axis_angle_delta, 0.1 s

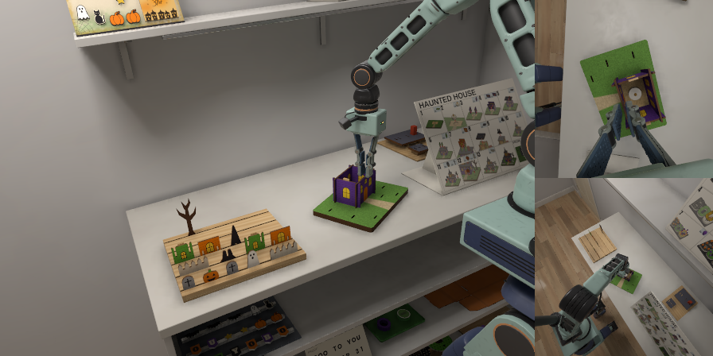R 471 137 119, 1 0 -100, 91 42 1, 12. Base. Camera -416 805 650, 83 -33 -44, -41 -90 -10

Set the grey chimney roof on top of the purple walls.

position: 0.6 -0.7 1.2; rotation: 0.06 -0.20 -0.98 7.3; gripper: 3.2
base: 0.0 0.0 0.0
